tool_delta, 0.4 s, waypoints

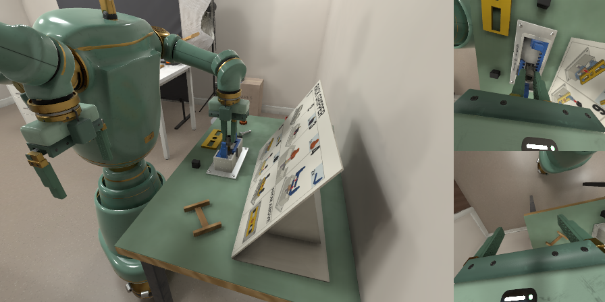R -279 281 361, 0 100 0, 29 0 96, 110. L 5 362 635, 0 100 0, 96 0 -30, 17. Base. Camera 1254, 0 55 84, 100 1 0

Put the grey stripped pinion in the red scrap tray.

R500500500 L507502454500500500484 B500500500
